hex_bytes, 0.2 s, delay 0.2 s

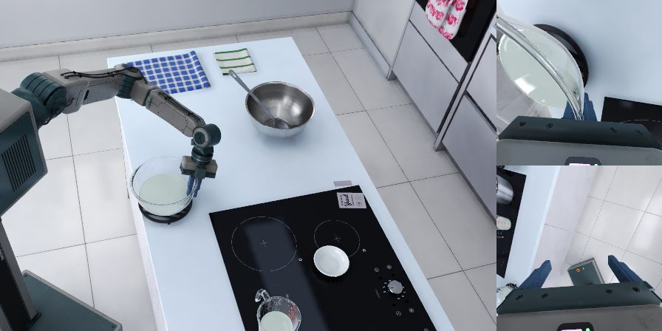R -439 1216 477, 33 94 -3, -71 23 -66, 110. L -60 1515 1217, -19 90 -38, 96 26 13, 9. Camera 1578, 6 75 66, 100 -8 0

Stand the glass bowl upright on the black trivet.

8018088018008008000008008048057FD80F7FFFFF
